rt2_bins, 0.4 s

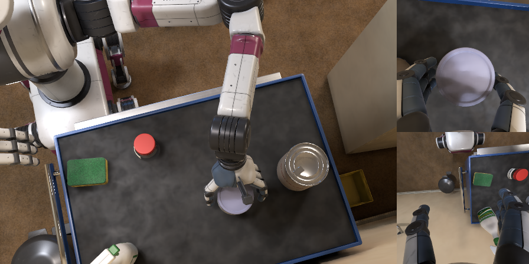R 460 3 1256, 0 0 -100, 0 100 0, 126, tips 0 -75 145, 23 74 147, 0 74 147, -23 74 147. L 621 448 1019, 42 0 -91, 0 -100 0, 103, tips 0 62 145, 23 -56 147, 0 -59 147, -23 -58 147. Camera 691 338 2023, -23 6 -97, 26 97 0

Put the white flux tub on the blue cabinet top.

0 128 128 128 128 128 128 0 128 128 128 128 128 128 128 128 128 128 128 128 128 128 128 128 128 128 67 128 125 128 128 132 128 128 131 128 128 132 128
